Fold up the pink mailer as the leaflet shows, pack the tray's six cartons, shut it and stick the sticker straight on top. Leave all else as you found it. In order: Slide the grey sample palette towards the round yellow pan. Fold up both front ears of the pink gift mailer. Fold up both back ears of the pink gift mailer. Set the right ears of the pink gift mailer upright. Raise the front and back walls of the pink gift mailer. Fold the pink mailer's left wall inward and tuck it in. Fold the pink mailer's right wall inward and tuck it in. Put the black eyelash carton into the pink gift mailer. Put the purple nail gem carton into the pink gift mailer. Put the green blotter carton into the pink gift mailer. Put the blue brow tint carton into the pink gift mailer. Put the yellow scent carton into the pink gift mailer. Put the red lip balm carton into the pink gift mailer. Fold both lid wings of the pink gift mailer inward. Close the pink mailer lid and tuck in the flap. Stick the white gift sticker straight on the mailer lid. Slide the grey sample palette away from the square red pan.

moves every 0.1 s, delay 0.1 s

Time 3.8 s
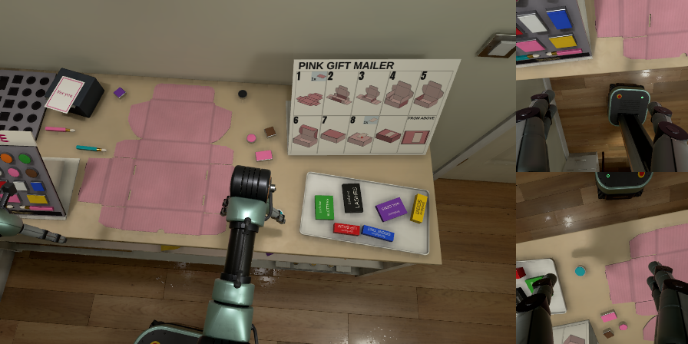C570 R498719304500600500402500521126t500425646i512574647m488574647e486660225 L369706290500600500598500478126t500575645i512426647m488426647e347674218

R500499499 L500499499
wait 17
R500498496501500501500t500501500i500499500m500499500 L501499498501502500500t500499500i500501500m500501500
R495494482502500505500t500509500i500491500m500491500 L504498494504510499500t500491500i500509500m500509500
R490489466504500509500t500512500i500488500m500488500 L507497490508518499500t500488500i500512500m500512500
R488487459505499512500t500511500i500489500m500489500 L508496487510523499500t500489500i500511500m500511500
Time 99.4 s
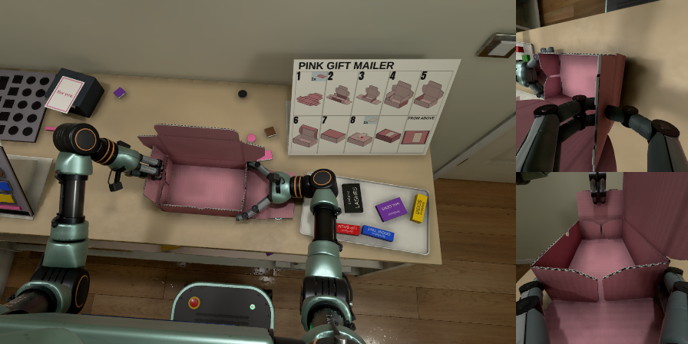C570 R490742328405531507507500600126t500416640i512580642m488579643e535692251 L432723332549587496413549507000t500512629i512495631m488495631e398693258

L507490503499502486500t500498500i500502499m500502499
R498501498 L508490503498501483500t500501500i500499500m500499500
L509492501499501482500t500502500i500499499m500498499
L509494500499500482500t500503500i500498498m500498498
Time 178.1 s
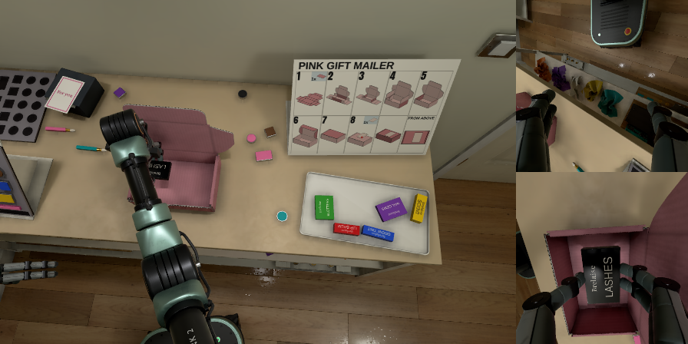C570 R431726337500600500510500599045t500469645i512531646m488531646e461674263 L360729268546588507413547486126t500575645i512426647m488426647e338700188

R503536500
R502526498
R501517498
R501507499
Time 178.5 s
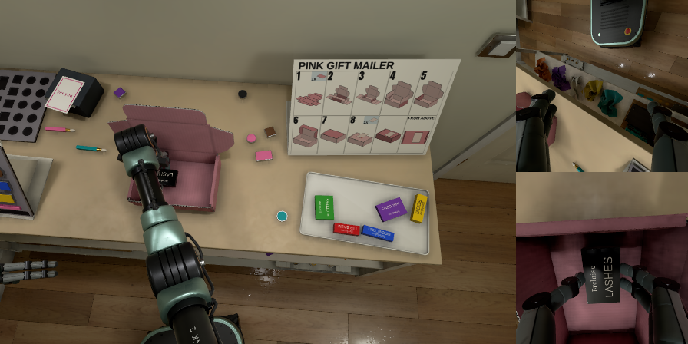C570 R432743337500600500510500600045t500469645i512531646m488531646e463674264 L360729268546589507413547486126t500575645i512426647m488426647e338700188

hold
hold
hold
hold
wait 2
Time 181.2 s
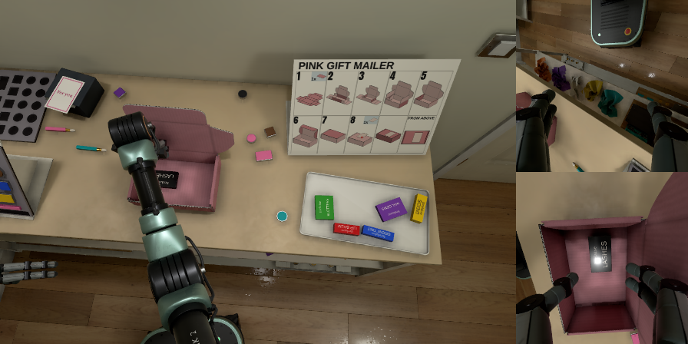C570 R436723337498600504509496600067t500457646i512541647m488542647e463679261 L360729268546588507413547486126t500575645i512426647m488426647e338700188

R559496494509498504500
R564497492509497503500
R565498491507497502500
R564499490505496500500
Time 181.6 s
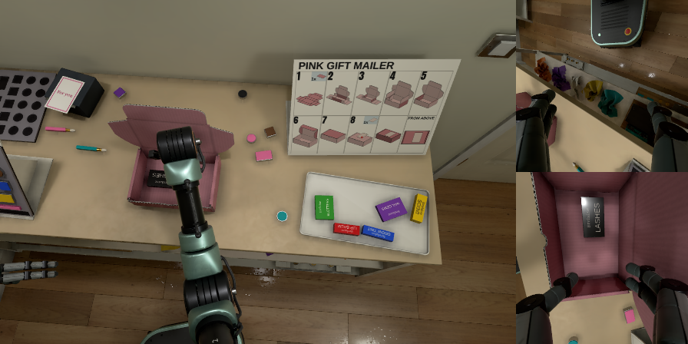C570 R461720335492598518507483598067t500457646i512541647m488542647e479693252 L360729268546588507413547486126t500575645i512426647m488426647e338700188

R563499489503496499500
R563500487502496498500
R561500487500495498500
R560501487499495497500
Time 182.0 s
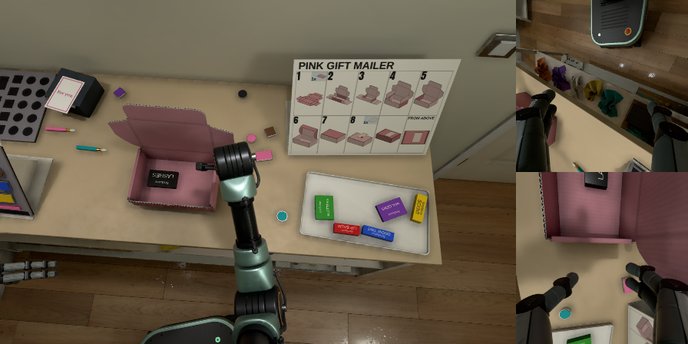C570 R488720330492597523501477597067t500457646i512541647m488542647e506698246 L360729268546588507413547486126t500575645i512426647m488426647e338700188

R559503487497495496500
R560505487496495495500
R562505488496494494500
R564504489495494494500
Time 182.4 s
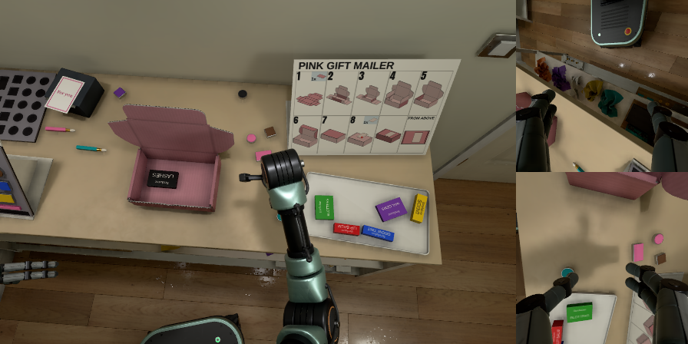C570 R514722324496598519492481598067t500457646i512541647m488542647e531692241 L360729268546588507413547486126t500575645i512426647m488426647e338700188

R564504489494494494500
R563504489494495494500
R561502489495495495500
R562501489495495495500
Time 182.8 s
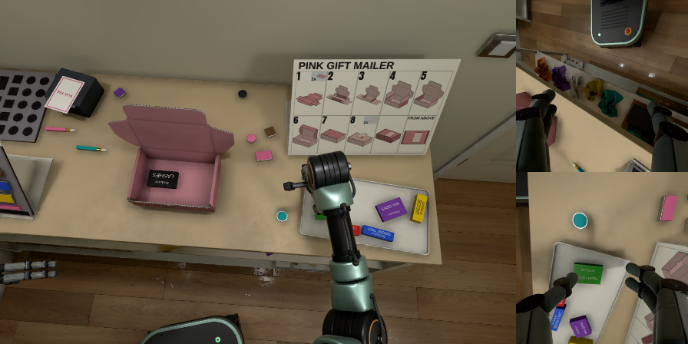C570 R541724320503599511482490598067t500457646i512541647m488542647e548681236 L360729268546589507413547486126t500575645i512426647m488426647e338700188

R562502489496495495500
R562502490496495496500
R564502492497495497500
R564502495499496497500
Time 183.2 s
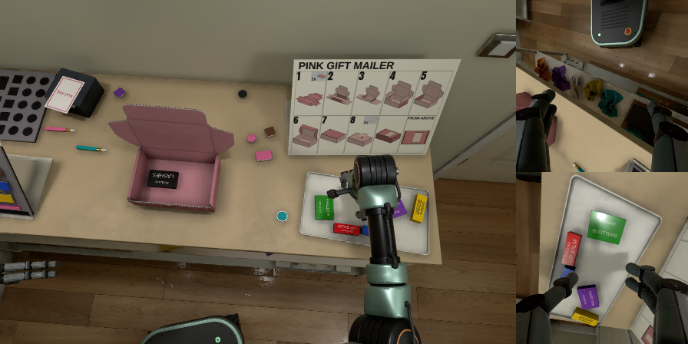C570 R568725315509600504474498597067t500457646i512541647m488542647e557671233 L360729268546589507413547486126t500575645i512426647m488426647e338700188

R564501495500496497500
R559500495500496498500
R536499496
hold
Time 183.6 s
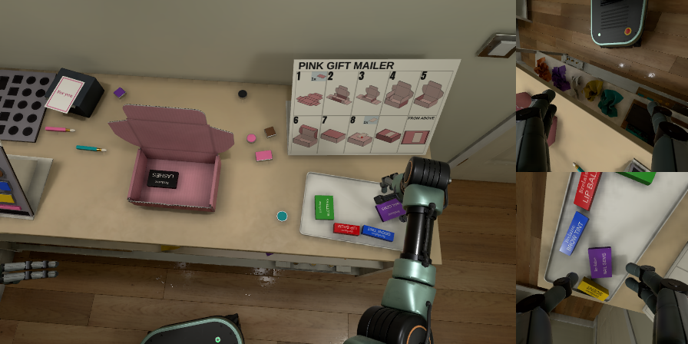C570 R595726313511599503468500595067t500457646i512541647m488542647e559666237 L360729268546589507412546486126t500575645i512426647m488426647e338700188

hold
hold
hold
hold
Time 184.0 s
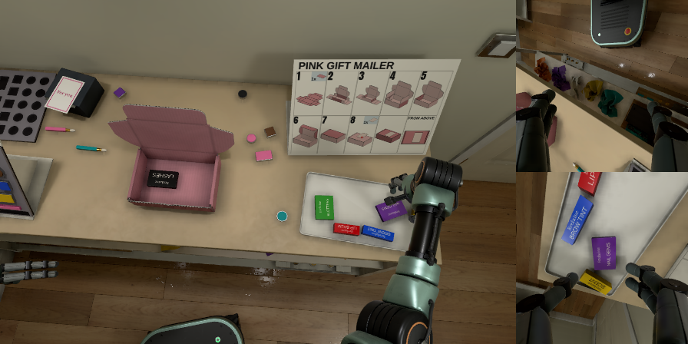C570 R598726313511599504467500595067t500457646i512541647m488542647e559665238 L360729268546589507412546486126t500575645i512426647m488426647e338700188

R499499500
R498499500
hold
hold
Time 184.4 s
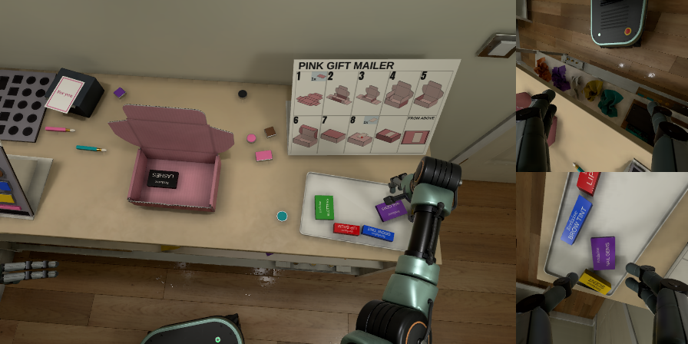C570 R598726313511599504468500595067t500457646i512541647m488542647e558665238 L360729268546589507412546486126t500575645i512426647m488426647e338700188

hold
R497517500t500502500i500498500m500498500
R495534501t500506499i500495500m500495500
R494538501t500502500i500498500m500498500
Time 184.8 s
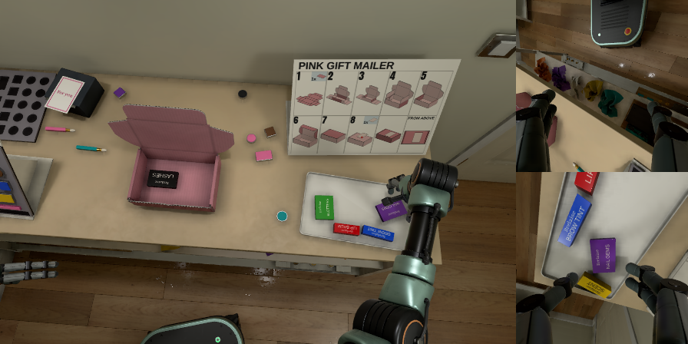C570 R597731313511599503467500595066t500458646i512541647m488541647e557666239 L360729268546589508412546486126t500575645i512426647m488426647e338700188

R497530500501500499500
R498522499t500498500i500502500m500501500
R498514498m500501500
R499506499i500501500
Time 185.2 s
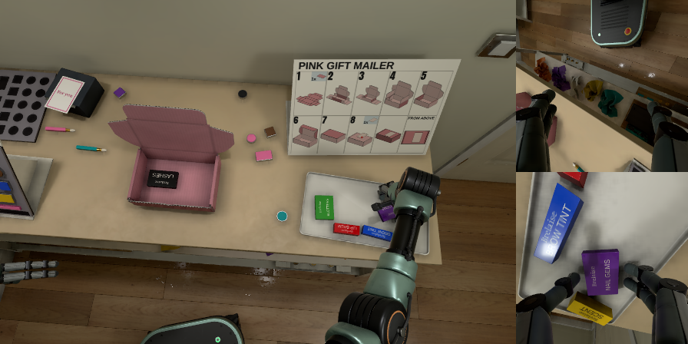C570 R596744314512599504468500595063t500460646i512539647m488539647e552672242 L360729268546589507412546486126t500575645i512426647m488426647e338700188

hold
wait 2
Rt500504500i500496500m500496500
Rt500505500i500495500m500495500
Rt500505500m500495500
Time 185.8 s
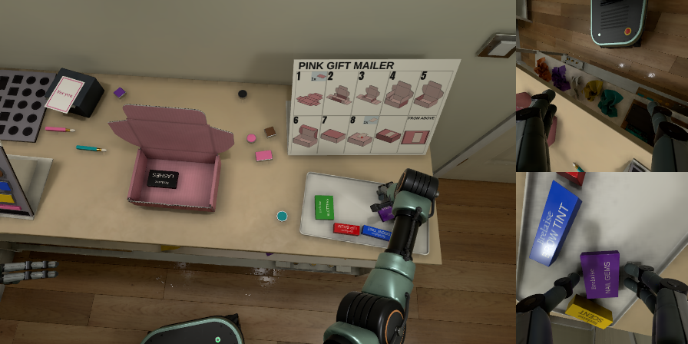C570 R596745314512599505468500595063t500460645i512539646m488539647e552672243 L360729268546589507412546486126t500575645i512426647m488426647e338700188

Rt500505500i500495500m500495500
Rt500505500i500495500m500495500
Rt500505500m500495500
Rt500505500i500495500m500495500
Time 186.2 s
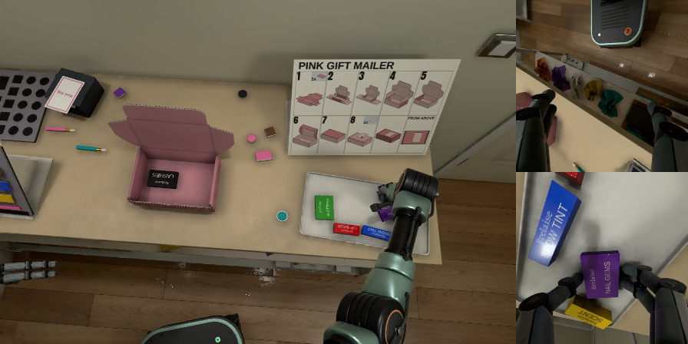C570 R596745314512599505468499595052t500466645i512536646m488533647e552672243 L360729268546589507413546486126t500575645i512426647m488426647e338700188

Rt500499500m500499500
Rt500499500i500496501m500500499
Ri500496501
Ri500495501
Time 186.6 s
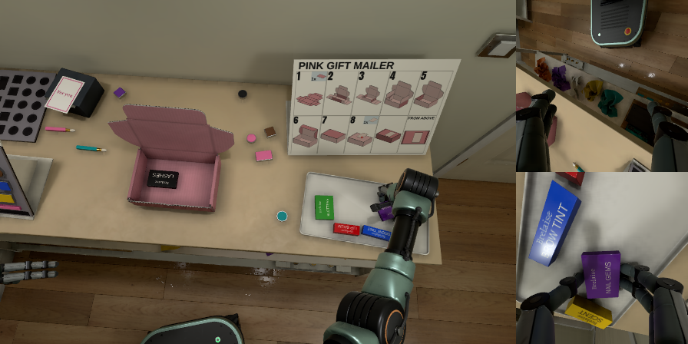C570 R596745314512599505468499595049t500466646i512533646m488532646e552672243 L360729268546589507413546486126t500575645i512426647m488426647e338700188

Ri500495500
Ri500495500m500501501
R500496498i500494500
R499476498t500502500i500498500m500499501
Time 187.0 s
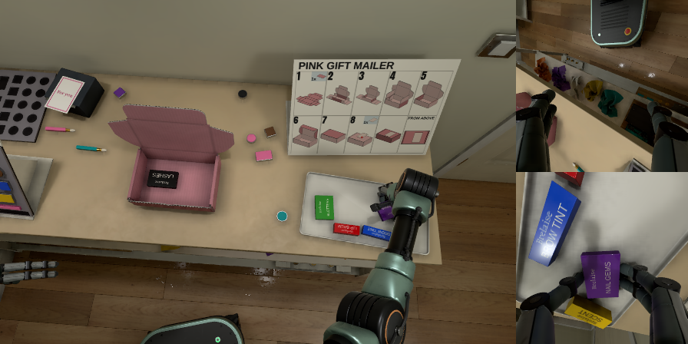C570 R596745314512599505468499595049t500466646i512532647m488533646e552672243 L360729268546589507413546486126t500575645i512426647m488426647e338700188

R495454500t500507499i500497499m500495499
R480450502500501500500t500512497i500494498m500492498
R461459504500503501500t500512497i500492498m500492498
R447475506500504502500t500512498i500490498m500492499
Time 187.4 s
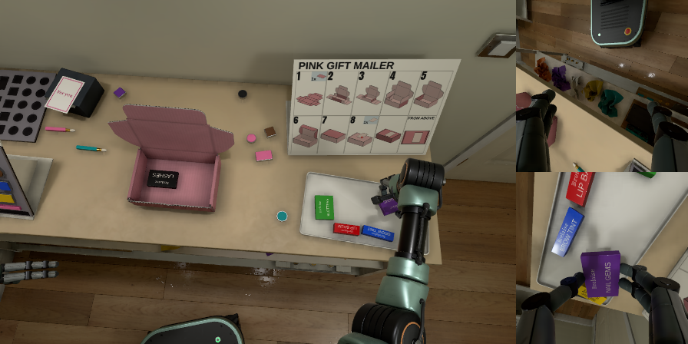C570 R591728315512599504469500595046t500468645i512531647m488531646e557668238 L360729268546589507412546486126t500575645i512426647m488426647e338700188

R440486509501504502500t500511498
R437492511503503502500
R438493511505503501500
R440494510507503500500
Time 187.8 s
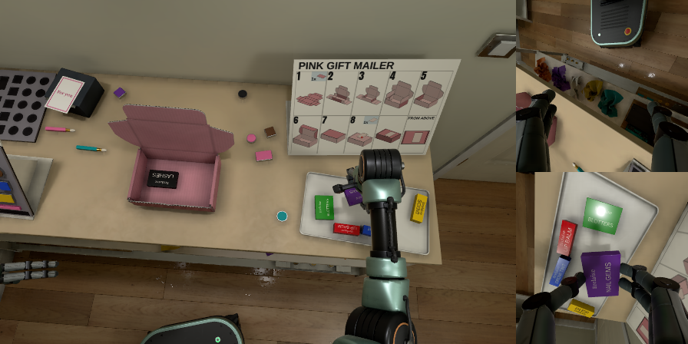C570 R565723320511599507474496596045t500469645i512531647m488531647e555672236 L360729268546589507412546486126t500575645i512426647m488426647e338700188

R441494510509502500500
R441495509510502500500
R438496509511502499500
R439496510510502499500
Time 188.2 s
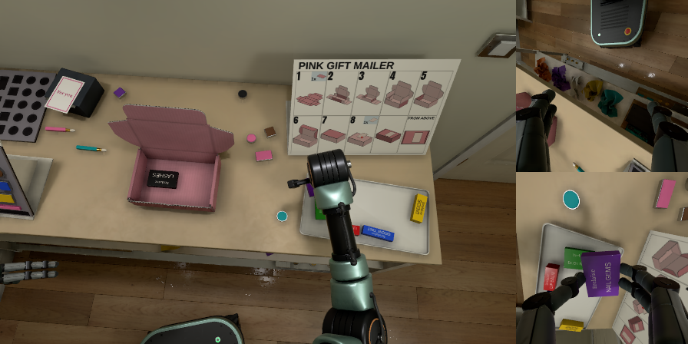C570 R540721325512597520477483596045t500469645i512531647m488531647e546683237 L360729268546589507412546486126t500575645i512426647m488426647e338700188

R438496511510502499500
R439496510509503500500
R440496509507504500500
R439497507505505500500
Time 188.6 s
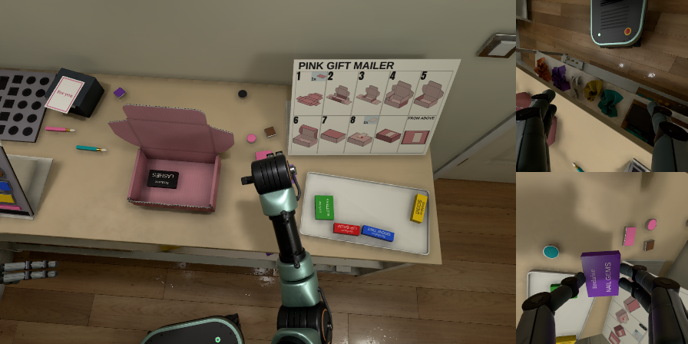C570 R513719330514593533481470594045t500469645i512531647m488531647e525696240 L360729268546589507412546486126t500575645i512426647m488426647e338700188

R439498506502505500500
R439501505498506501500
R438502505494507502500
R441504505490509503500
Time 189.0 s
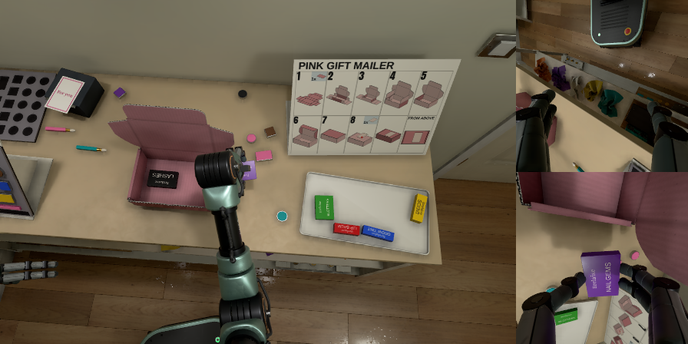C570 R487720333516594531489470595045t500469645i512531647m488531647e494701244 L360729268546589507412546486126t500575645i512426647m488426647e338700188

R440504505486510504500
R446505503484510503500
R452505502484509503500
R463504501487507503500
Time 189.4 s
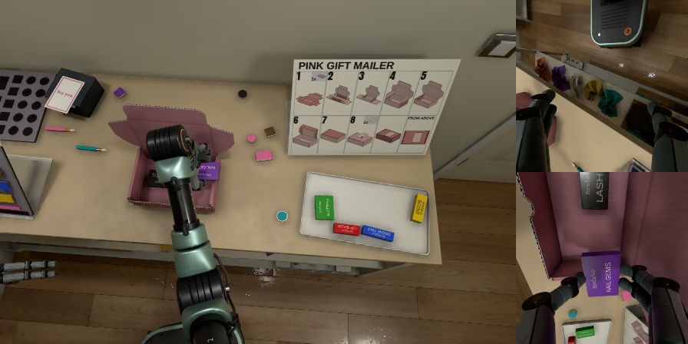C570 R462722335515599508504491599045t500469645i512531647m488531647e473690254 L360729268546589507413546486126t500575645i512426647m488426647e338700188

R483501499494504502500
hold
R502499499500500501500
hold
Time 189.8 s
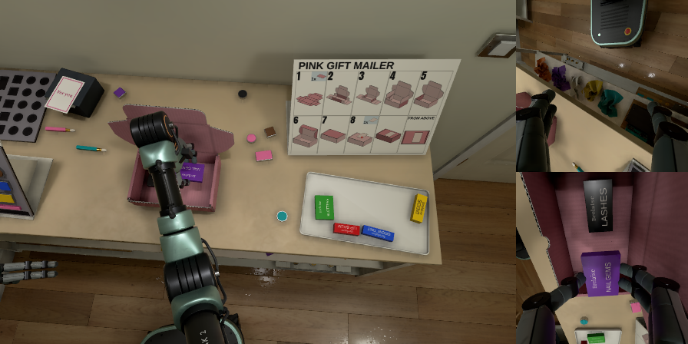C570 R455723335513599499510500600045t500469645i512531647m488531647e469682261 L360729268546589507413547486126t500575645i512426647m488426647e338700187

hold
R502519499
R503538499
R504544499500500501500
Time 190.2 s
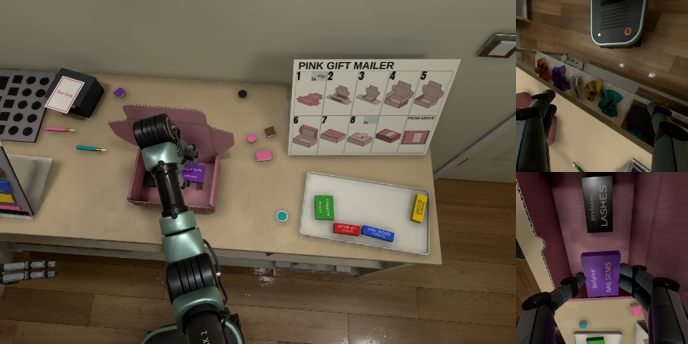C570 R455729335513599499510500600045t500469645i512531647m488531647e469682260 L360729268546588507413547486126t500575645i512426647m488426647e338700188

R503537500
R502527499
R501517498
R500508498
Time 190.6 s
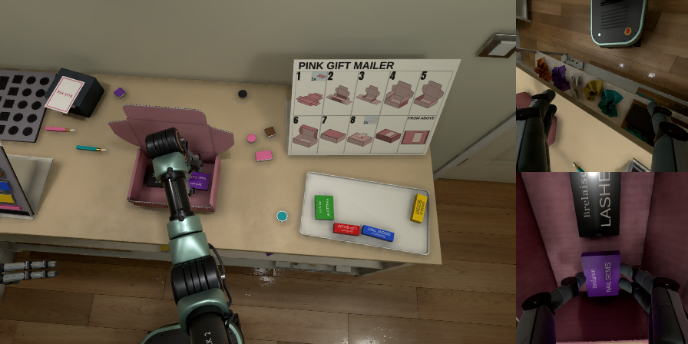C570 R456743335512599499510500600045t500469645i512531647m488531647e471684259 L360729268546589507413547486126t500575645i512426647m488426647e338700188

hold
R501500498
hold
R501500499t500508498i500492498m500494499
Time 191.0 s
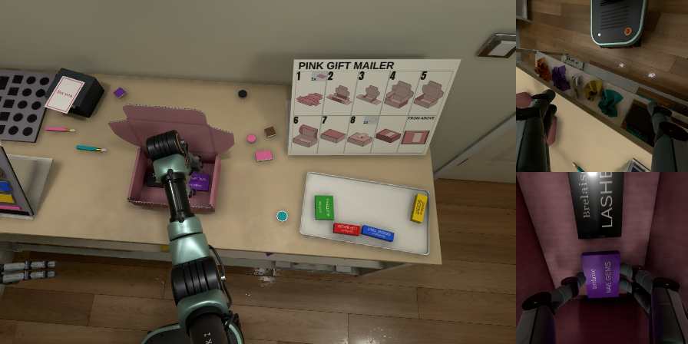C570 R456745335512599499510500600045t500469645i512531647m488531647e471685259 L360729268546589507413547486126t500575645i512426647m488426647e338700188

Rt500503500i500497500m500498500
Rt500499500i500501500m500501500
Rt500498500i500502500m500502500
Rt500497500i500504500m500503500
Rt500496500i500505500m500504500
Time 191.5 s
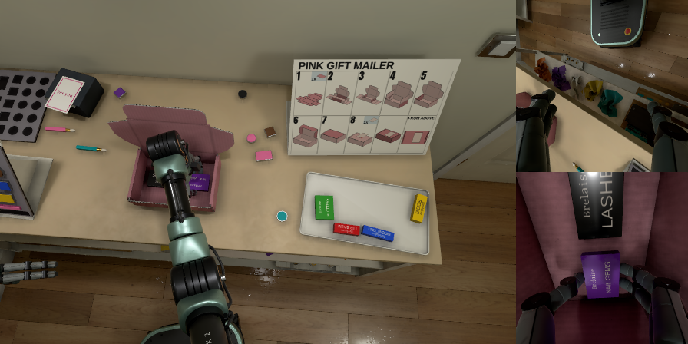C570 R456745335512599499510500600049t500466646i512532647m488533647e471685259 L360729268546588507413547486126t500575645i512426647m488426647e338700188

Rt500490500i500511500m500509500
Rt500492500i500512500
Ri500511500
Ri500508499
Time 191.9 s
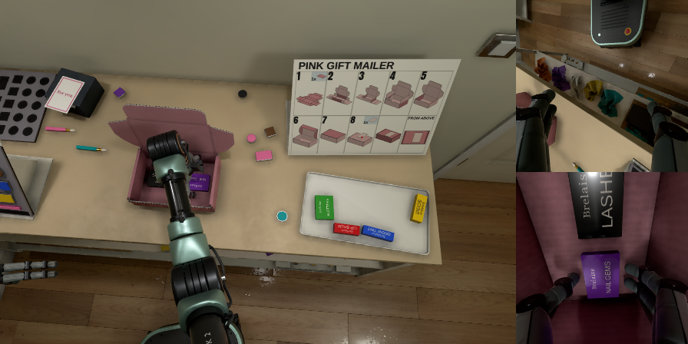C570 R456745335512599499510500600066t500458646i512542647m488540647e471685259 L360729268546588507413547486126t500575645i512426647m488426647e338700188

R501495499
R501477498i500499500
R501458497500501500500i500496500
R505449497502503500500i500495501
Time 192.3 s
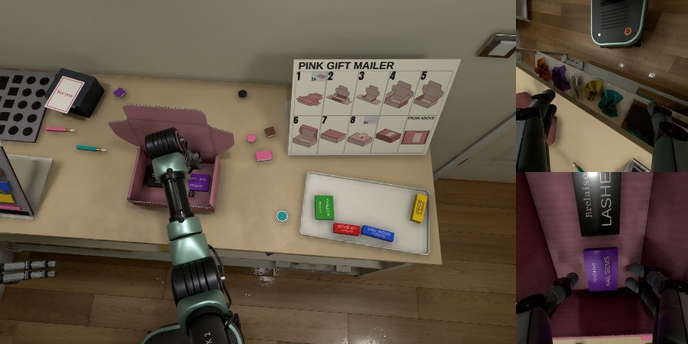C570 R456739335512599499510500600070t500457646i512546646m488542647e471685259 L360729268546588507413547486126t500575645i512426647m488426647e338700188

R512452497505505501500
R525465497512511503500i500498500
R537481498518517505500
R547490497519521507500
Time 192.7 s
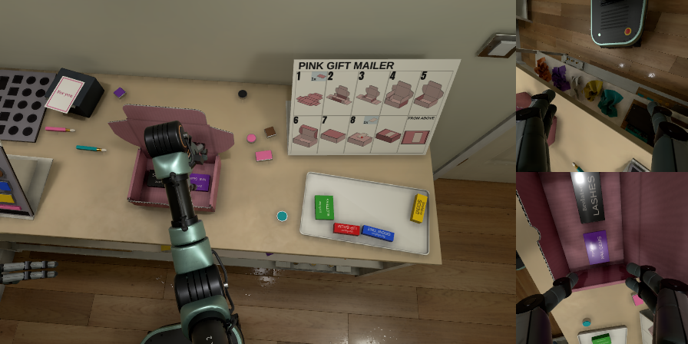C570 R463721334510599511522487597068t500457646i512542647m488542647e473688256 L360729268546588507413547486126t500575645i512426647m488426647e338700188

R552493496517522509500
R554494495513523510500
R556494493509524510500
R559496491505524510500
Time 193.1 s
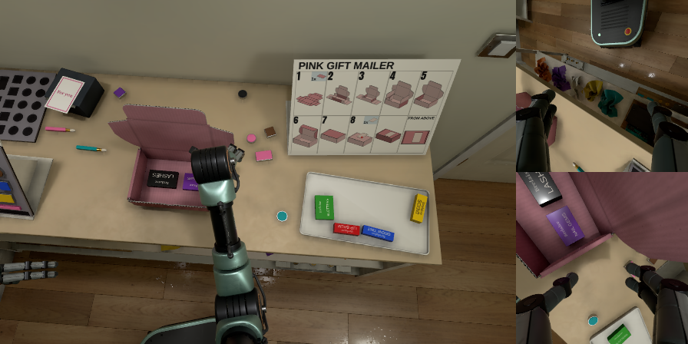C570 R485718333504595531555472578067t500457646i512542646m488542647e492699246 L360729268546588507413547486126t500575645i512426647m488426647e338700188

R558499489500522510500
R559501487496522509500
R558502486493523509500
R558504485490523508500
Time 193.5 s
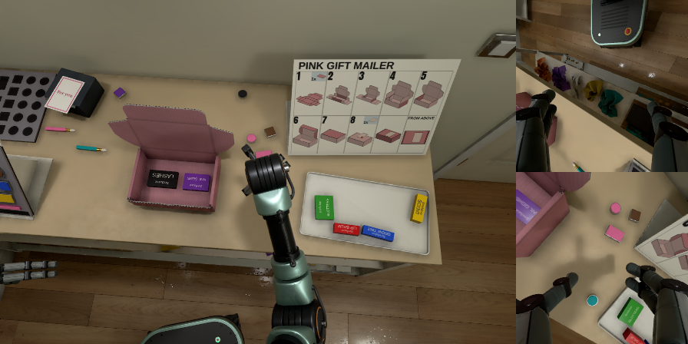C570 R509718328502596529581481556068t500457646i512542646m488542647e522697241 L360729268546588507413547486126t500575645i512426647m488426647e338700188

R558505484488523507500
R555507483487523505500
R555510482486525503500
R551514482488526502500
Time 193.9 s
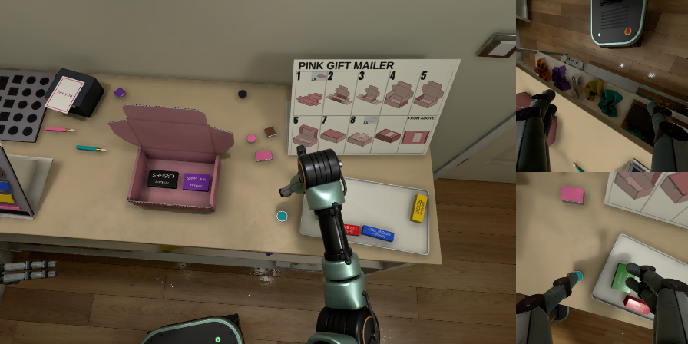C570 R534722320500599512597497525068t500457646i512542646m488542647e544684238 L360729268546589507413547486126t500575645i512426647m488426647e338700188

R545515483490526501500
R526509489495516500500
hold
R500499499
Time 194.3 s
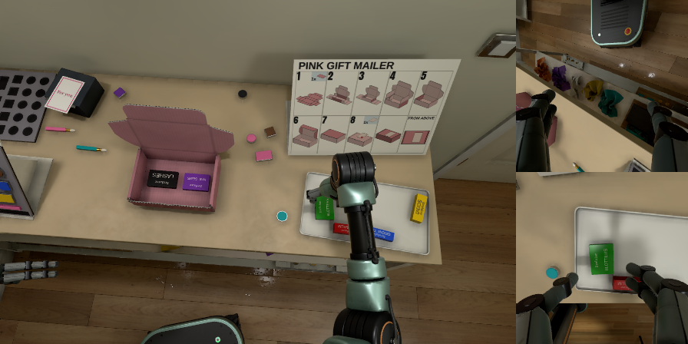C570 R549727315500600500600500496068t500457646i512542646m488542647e551678236 L360729268546589507412546486126t500575645i512426647m488426647e338700188

hold
R499502499t500501500i500499500m500499500
R500518499500500500500
R501535499
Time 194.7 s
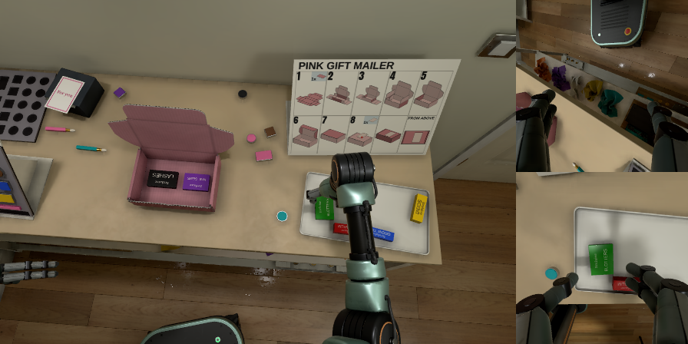C570 R549728315500600500600500496067t500457646i512542646m488541647e551679236 L360729268546589507413546486126t500575645i512426647m488426647e338700188

R501537499
R501532499
R501521499
R500514498
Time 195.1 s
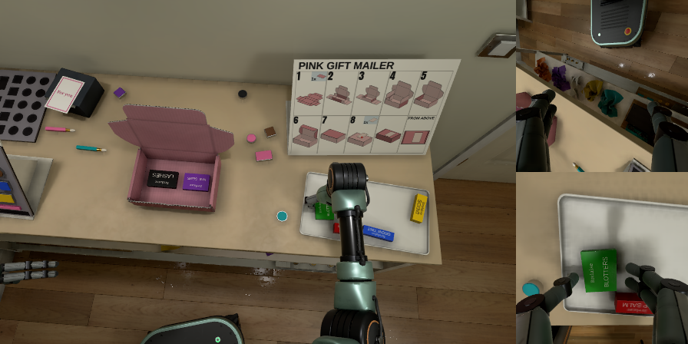C570 R549743315500600499600500496066t500458646i512541646m488541647e546684236 L360729268546589507412546486126t500575645i512426647m488426647e338700188

R500507498
hold
hold
hold
Rt500504500i500496500m500496500
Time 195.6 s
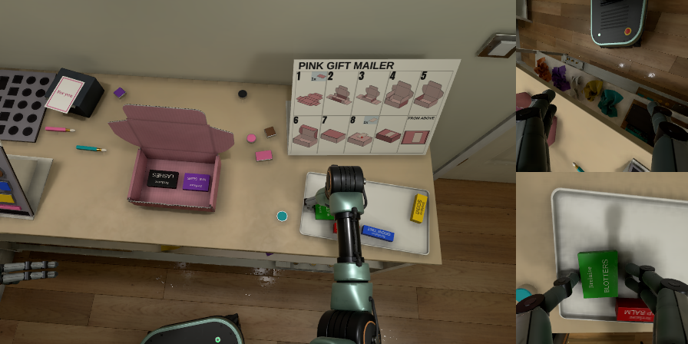C570 R550745315501600500600499496066t500458646i512541646m488541646e544685236 L360729268546589507413547486126t500575645i512426647m488426647e338700188

Rt500505500i500495500m500495500
hold
Rt500505500i500495500m500495500
Rt500505500i500495500m500495500
Rt500505500i500495500
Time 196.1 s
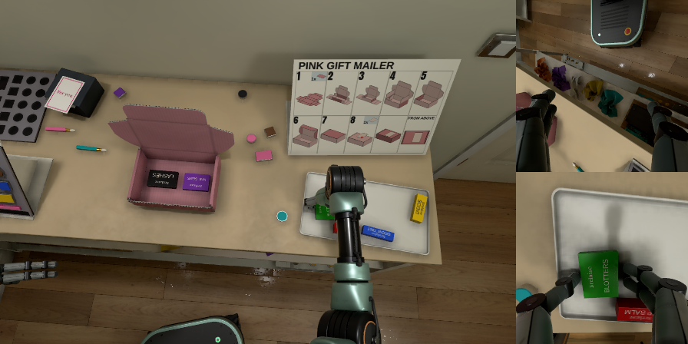C570 R549745315500600500600500496059t500461646i512537646m488538646e544685236 L360729268546589507413547486126t500575645i512426647m488426647e338700188

Rt500505500i500495500m500495500
Rt500505500i500495500m500495500
R500500499t500505500i500495500
R500499499t500505499i500495500m500495500
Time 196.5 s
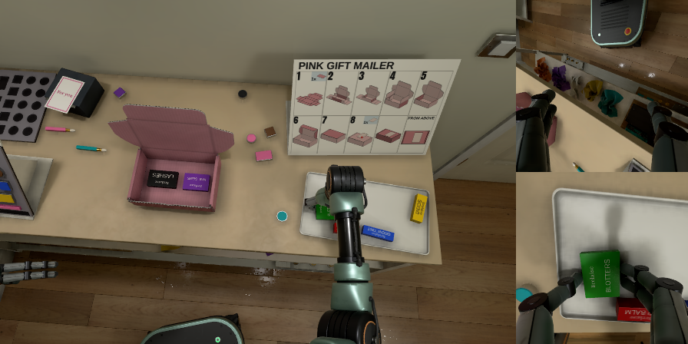C570 R549745315500600500600500496052t500464646i512533646m488534646e544685236 L360729268546589507413547486126t500575645i512426647m488426647e338700188

Rt500500499i500501500m500495500
Rt500504499i500498500m500498500
Rt500509498i500495499m500495499
Rt500513498i500491499m500493499
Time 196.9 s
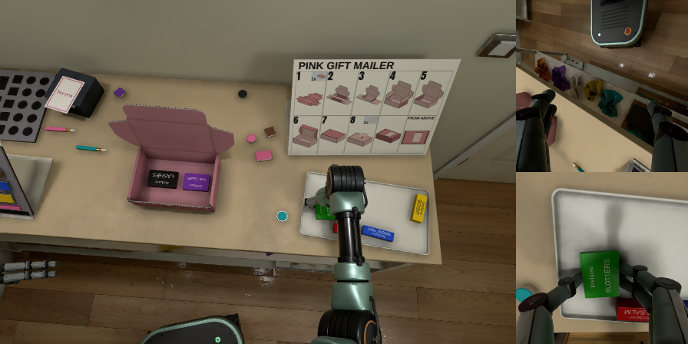C570 R549745315500600500600500496050t500465645i512532646m488531646e545685236 L360729268546589507412546486126t500575645i512426647m488426647e338700188

hold
Ri500491498m500492498
R499494499i500490498m500491498
R499472499
R495450500501497500500
